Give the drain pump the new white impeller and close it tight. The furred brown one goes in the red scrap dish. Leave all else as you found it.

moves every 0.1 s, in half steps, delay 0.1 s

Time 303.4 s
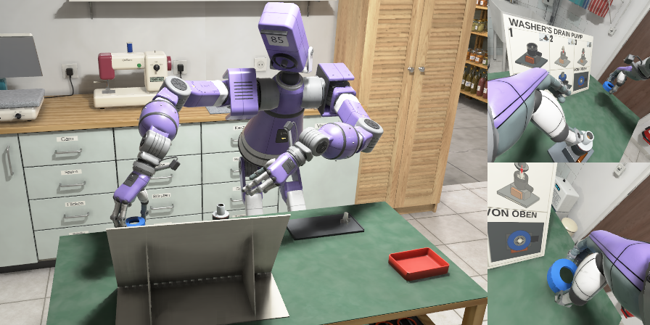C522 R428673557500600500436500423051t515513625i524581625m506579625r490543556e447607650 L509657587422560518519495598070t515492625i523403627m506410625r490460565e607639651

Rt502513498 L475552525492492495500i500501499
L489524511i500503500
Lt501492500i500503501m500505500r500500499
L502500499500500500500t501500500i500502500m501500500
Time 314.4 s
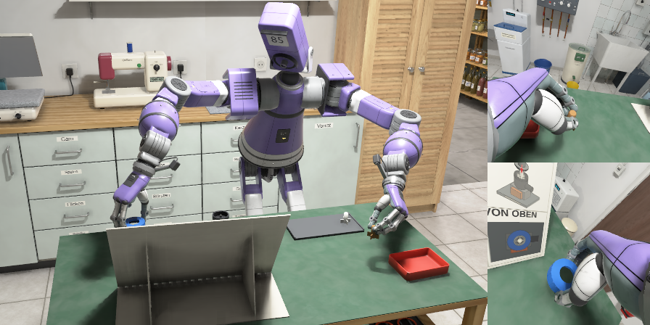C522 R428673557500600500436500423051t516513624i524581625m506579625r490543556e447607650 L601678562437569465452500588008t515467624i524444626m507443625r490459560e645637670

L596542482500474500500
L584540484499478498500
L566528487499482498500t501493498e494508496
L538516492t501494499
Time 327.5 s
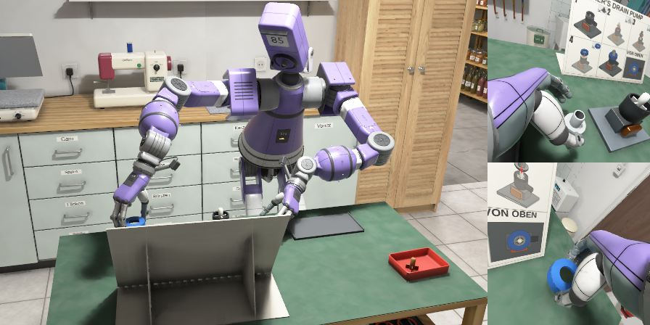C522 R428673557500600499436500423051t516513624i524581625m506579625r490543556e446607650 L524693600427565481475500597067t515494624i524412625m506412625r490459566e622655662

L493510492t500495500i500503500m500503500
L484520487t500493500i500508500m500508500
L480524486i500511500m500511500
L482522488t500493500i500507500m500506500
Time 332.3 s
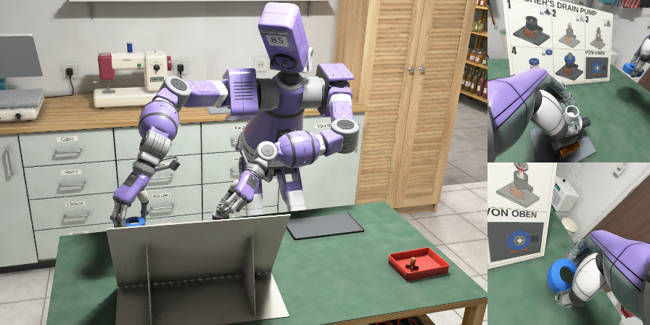C522 R428673557500600500436500423051t516513624i524581625m506579625r490543556e446607650 L488679593431572491489501599025t515475624i524435625m506435626r490458558e588640650

Lt500507500m500489499r500501506
Lm500495500r500500505
hold
R503498503 L504496500r500500502
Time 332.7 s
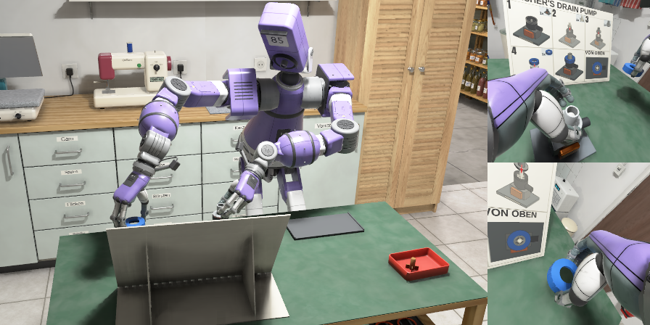C522 R428673557500600500436500423051t516513624i524581625m506579625r490543556e446607650 L488679593431572491489501599045t515483624i524423625m506422625r490460564e588640650

R525488516500494500500 L518478502i499500500
R553478531502486499500 L534458504t500501500i499499500m500499500
R575470544500482500500 L555452509498500501500e561472496
R585472553500482500500 L572460513498496501500t500503500i500497500m500497500e575476501
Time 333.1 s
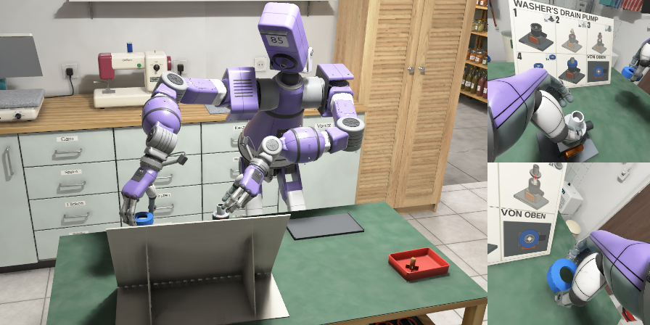C522 R436670562500600500441500419051t516513624i524581625m506579625r490543556e444604654 L493674593431572491489502599046t515484624i523422625m506422626r490460566e593638649

R588482556502484499500e470490539 L588478515501492502500e587490509
R588492556502486499500e477498530 L600496519501490502500e593504518
R590498555502488499500e485496523 L606504519501488502500t500503500i500497500m500497500e596508525
R590500555502488499500e491494514 L607504521501486502500m500498500e594508532
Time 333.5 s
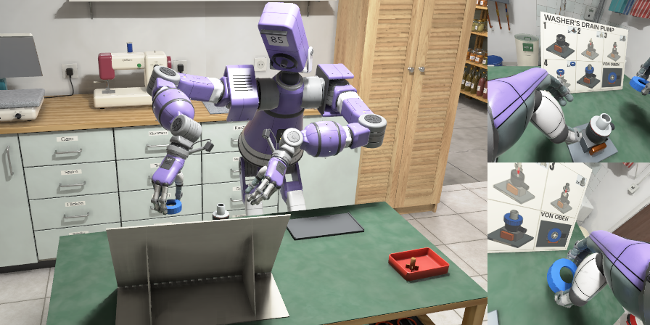C522 R455666573500600499450499413051t516513624i524581625m506579625r490543556e437601662 L513670597431571486482502598051t515486624i524420625m506420626r490460566e611636651

R589500558502488499500 L607504521501486502500t500505500i500496500m500496500e593508539
R591500557502488499500 L609506520501488502500t500502500i500498500m500498500e591506546
R589500558502488499500 L607506521499488503500t500505500i500495500m500495500e587504552
R588502554502488499500 L607506521499488503500t500502500i500498500m500498500e585500557
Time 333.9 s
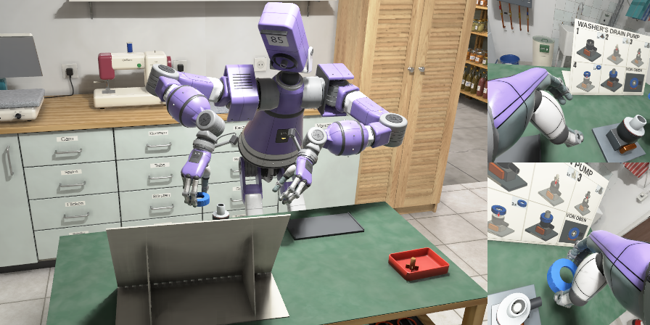C522 R474666585500600499458499409051t516513624i524581625m506579625r490543556e436600665 L536670600432570479473502596058t515490624i524416625m506416626r490460566e630637659

R568516542502490499500 L609506522501486502500t500505500i500495500m500495500e580500563
R545528528502494499500 L607506521501486502500t500502500i500499500m500498500e576498567
R522522513 L606504519501488502500t500505500i500495500m500495500e571494573
L604504520501488502500t500502500i500498500m500498500e567492577
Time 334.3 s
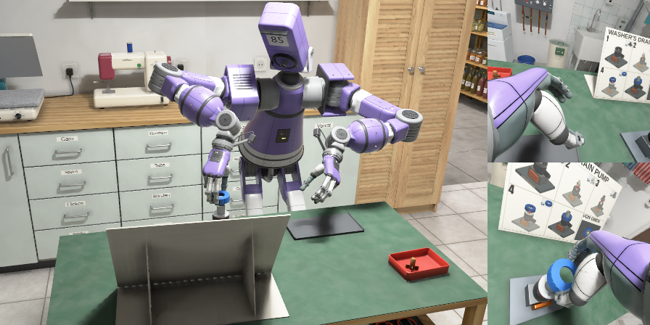C522 R486670593500600500463500407051t516513624i524581625m506579625r490543556e439598662 L559671605433569472463502593067t515494624i524412625m506412626r490460566e648637672

R501500502 L607504521499486503500t500506500i500494500m500495500e562488583
L607504521499486503500t500502500i500498500m500498500
L607504521501488502500t500506500i500495500m500495500
L607504521501488502500t500502500i500498500m500498500
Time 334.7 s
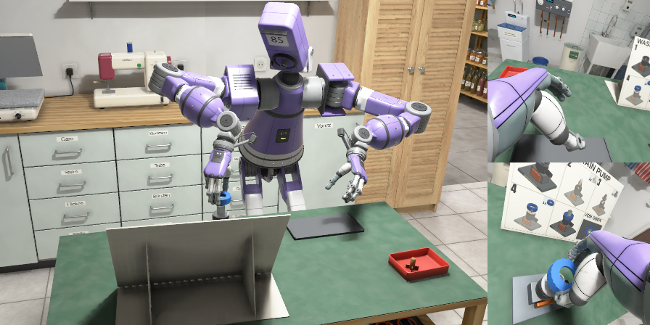C522 R487670594500600500463500407051t516513624i524581625m506579625r490543556e439598662 L582672609435567465454502589076t515499624i524407625m506408626r490460566e661635690

L604504520499488503500t500506500i500495500m500495500
L609504520499486503500t500502500i500498500m500498500e526476582
L607504521501486502500t500505500i500495500m500495500
L604502520501486502500t500502500i500498500
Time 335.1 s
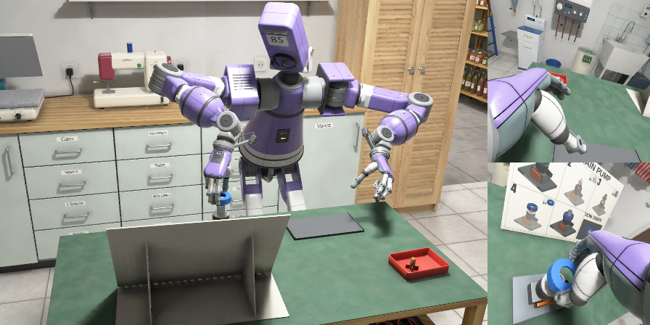C522 R487670594500600500463500407051t516513624i524581625m506579625r490543556e439598662 L605673613437566458446501584085t515504624i524403626m506403626r490460566e669631709

L606504519499486503500t500505500i500495500m500494500
L606504519498488501500t500502500i500498500m500497500
L607504521500488500500t500504499i500496499m500495499
L604502520501486502500m500498500
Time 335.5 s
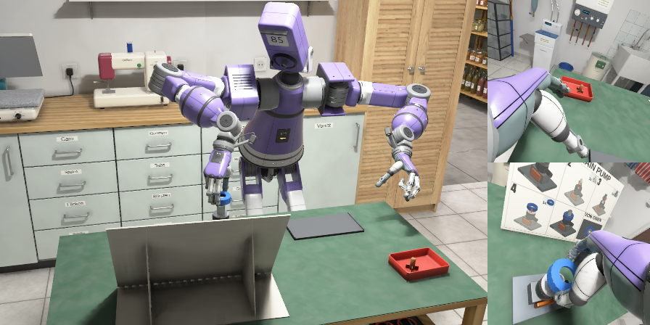C522 R487670594500600500463500407051t516513624i524581625m506579625r490543556e439598662 L628673617441565452438501578095t515508624i524398626m507398626r490460566e671627724

L591502518499488503500t500504499i500496499m500496500
L574504514499490503500
L542502507
hold
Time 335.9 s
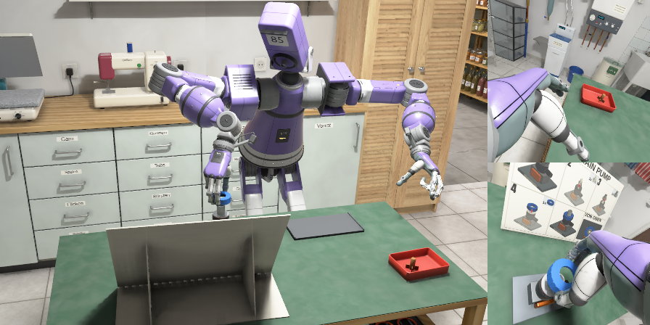C522 R487670594500600500463500407051t516513624i524581625m506579625r490543556e439598662 L646674620444564448432500573095t515512623i524394624m507394626r490460566e671624734

hold
L500500500
hold
R500502500
R499512498498498501500
R499522498
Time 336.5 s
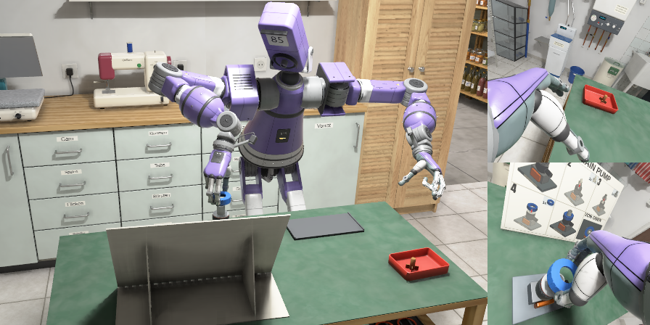C522 R487670594500600500463500407051t516513624i524581625m506579625r490543556e439598662 L646674620444564448432500573095t515512623i524394624m507394626r490460566e671624734

R499530498498500501500
R500534500
R500534500
R500532500
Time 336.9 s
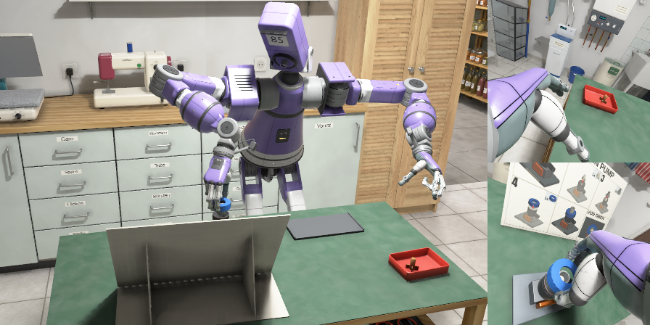C522 R487676593499600499464499407051t516513624i524581625m506579625r490543556e440599660 L646674620444564448432500573095t515512623i524394624m507394626r490460566e671624734

R500524500
R500516500500508500500
R501508502500544500500
R501502502500582500500
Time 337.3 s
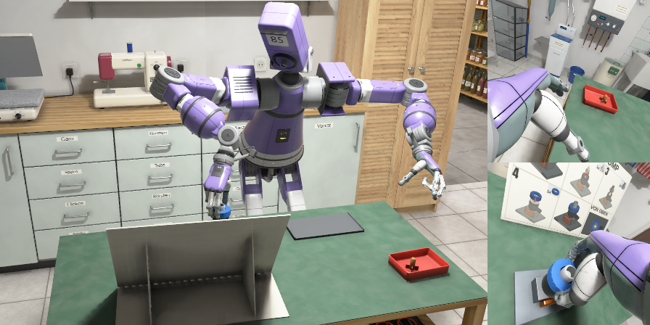C522 R487682593499600499462499408051t516513624i524581625m506579625r490543556e441600658 L646674620444564448432500573095t515512623i524394624m507394626r490460566e671624734

R503502503500602500500e578488435
R503502503500606500500
R503502503501604502500
R503502503501606502500e566516455
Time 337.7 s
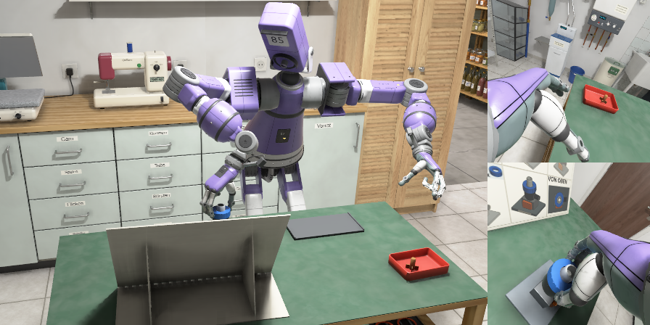C522 R487682594499600499413499451051t515513624i524581625m506579625r490543556e456598646 L647674620444564448432500573095t515512623i524394624m507394626r490460566e671624734

R503502501502606499500
R503502501502606499500
R504502500500604500500
R504502500500606500500e534538476
